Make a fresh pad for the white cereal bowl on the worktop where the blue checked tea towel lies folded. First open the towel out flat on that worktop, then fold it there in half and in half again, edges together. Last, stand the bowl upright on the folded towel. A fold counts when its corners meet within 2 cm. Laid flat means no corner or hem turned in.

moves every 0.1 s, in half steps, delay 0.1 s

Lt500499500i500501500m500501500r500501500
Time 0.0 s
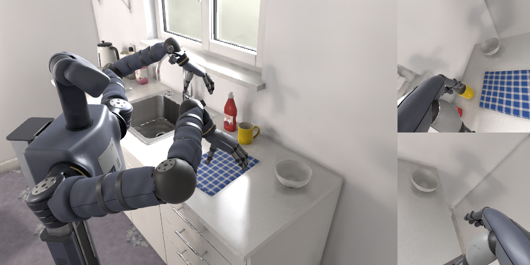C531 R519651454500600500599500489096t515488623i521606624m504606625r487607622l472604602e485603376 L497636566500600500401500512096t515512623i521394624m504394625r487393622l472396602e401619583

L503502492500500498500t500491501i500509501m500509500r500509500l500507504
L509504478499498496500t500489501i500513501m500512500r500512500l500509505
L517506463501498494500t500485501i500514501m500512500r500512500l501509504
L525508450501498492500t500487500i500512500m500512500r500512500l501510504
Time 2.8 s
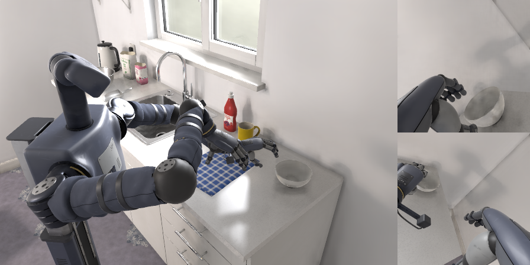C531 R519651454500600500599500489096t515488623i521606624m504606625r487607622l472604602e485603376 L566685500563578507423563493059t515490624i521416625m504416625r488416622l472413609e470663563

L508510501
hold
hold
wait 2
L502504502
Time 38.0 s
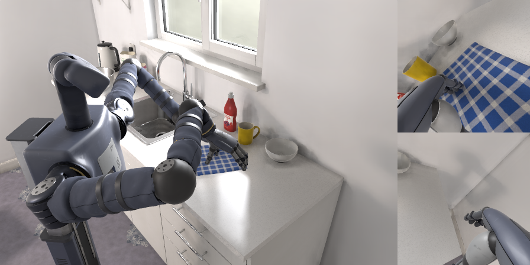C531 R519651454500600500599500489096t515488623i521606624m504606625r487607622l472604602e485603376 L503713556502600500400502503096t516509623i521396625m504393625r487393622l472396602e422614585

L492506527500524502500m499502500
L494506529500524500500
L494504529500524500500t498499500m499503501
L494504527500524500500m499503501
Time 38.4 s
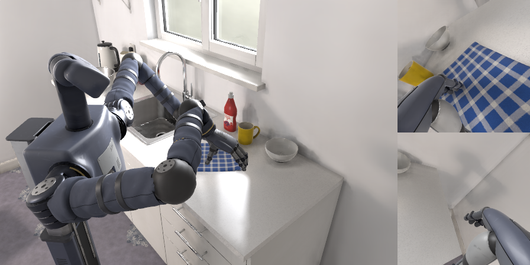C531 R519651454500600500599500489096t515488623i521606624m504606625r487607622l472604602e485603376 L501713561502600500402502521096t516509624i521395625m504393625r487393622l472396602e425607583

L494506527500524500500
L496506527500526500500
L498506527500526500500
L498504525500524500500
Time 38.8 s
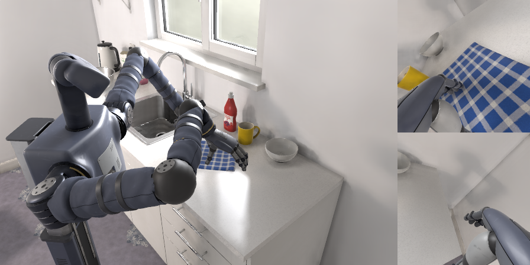C531 R519651454500600500599500489096t515488623i521606624m504606625r487607622l472604602e485603376 L500713567502600500408502539096t515508623i521395625m503393625r487393622l472396602e433601580

L500504524500524500500m501503500
L503506524498526500500m501503500
L505506523498526502500
L508506525500524500500
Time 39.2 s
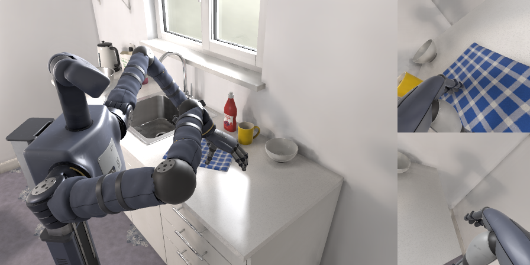C531 R519651454500600500599500489096t515488623i521606624m504606625r487607622l472604602e485603376 L500713572502600499417502555096t515508623i521395625m504395625r487393622l472396602e439600578

L512506527500524500500t499500500
L514506524500524500500
L516506526500524500500m500501501
L516506528500526500500
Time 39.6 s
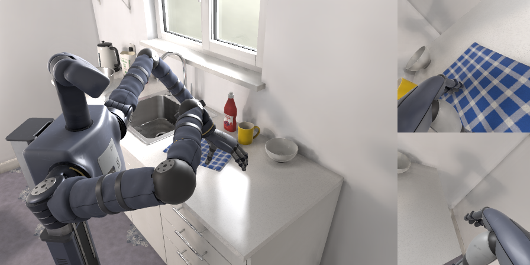C531 R519651454500600500599500489096t515488623i521606624m504606625r487607622l472604602e485603376 L503713577502600499428502569096t515509623i521395625m504395625r487393622l472396602e444603578

L516506528500526500500m500500501
L518506530500524500500m500501500
L518506528500522500500m499501500
L514506524500518502500
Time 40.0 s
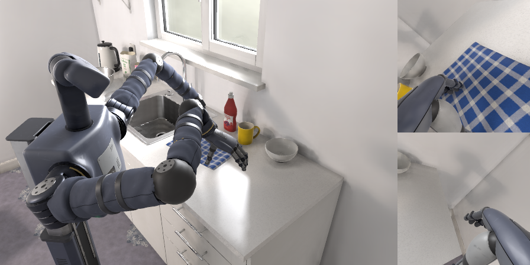C531 R519651454500600500599500489096t515488623i521606624m504606625r487607622l472604602e485603376 L507713582502600499442502582096t516509623i521395625m505394626r487393622l472396602e448609579

L509506519500514502500
L508506511500510500500
L505506505
hold
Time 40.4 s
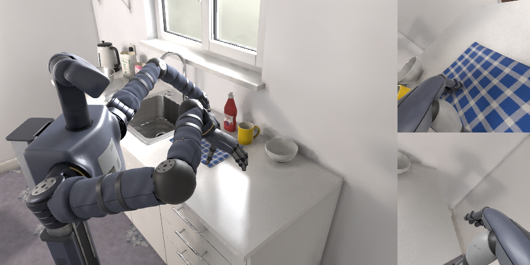C531 R519651454500600500599500489096t515488623i521606624m504606625r487607622l472604602e485603376 L509713586501600498452502587096t516509623i521395625m504393625r487393622l472396602e451613579

L498506502
hold
hold
hold
hold
Lm500502501
hold
hold
Lm499503500
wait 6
Lt499499500
hold
Lm500501501
hold
Lm501502501
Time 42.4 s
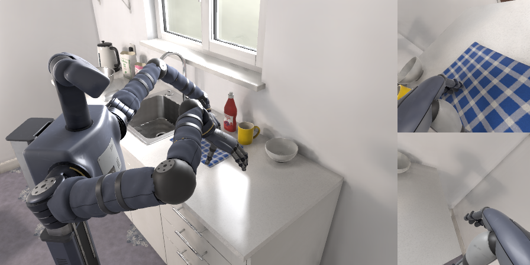C531 R519651454500600500599500489096t515488623i521606624m504606625r487607622l472604602e485603376 L509713586501600499452502588096t516508623i521395625m504393625r487393622l472396602e451614579

hold
hold
Lm500502500
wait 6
L498504502
L499504506
L499506510
L500506512
L500506514
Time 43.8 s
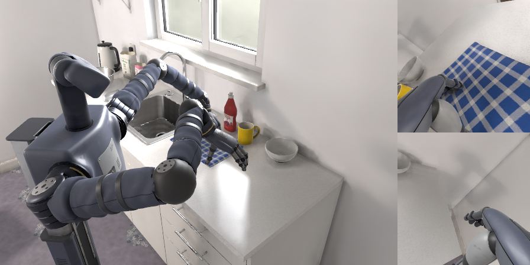C531 R519651454500600500599500489096t515488623i521606624m504606625r487607622l472604602e485603376 L510713587501600498452502588096t516508623i521395625m504394625r487393622l472396602e452614579

L502504516
L502504516
L502504512
L501504510
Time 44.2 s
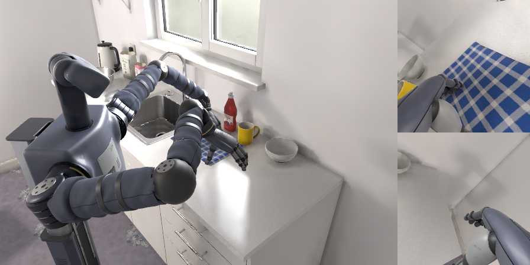C531 R519651454500600500599500489096t515488623i521606624m504606625r487607622l472604602e485603376 L510713590501600498452502588096t516508623i521395625m504394625r487393622l472396602e452616579

hold
hold
L498504502
hold
Lm499501501
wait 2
L498498502
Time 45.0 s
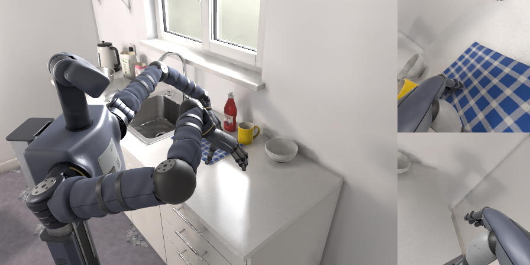C531 R519651454500600500599500489096t515488623i521606624m504606625r487607622l472604602e485603376 L510713591501600498452502588096t515508623i521395625m504393626r487393622l472396602e452617579

L497488505
L493474507t500501500m500501500
L487464510500496500500t500503500m501500500
L472466516500494500500t500504500e482466501
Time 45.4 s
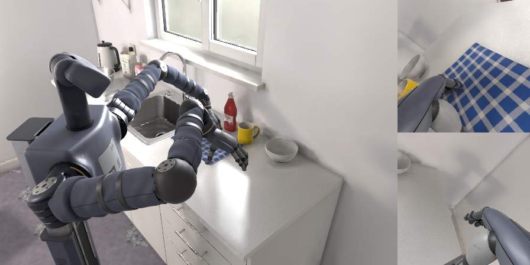C531 R519651454500600500599500489096t515488623i521606624m504606625r487607622l472604602e485603376 L510710592501600498452502588096t515508623i521395625m503395626r487393622l472396602e451615579

L457474522500492500500m500499500e478468501
L451480527500492500500
L450484532500492500500m500499499
L452488531500492502500
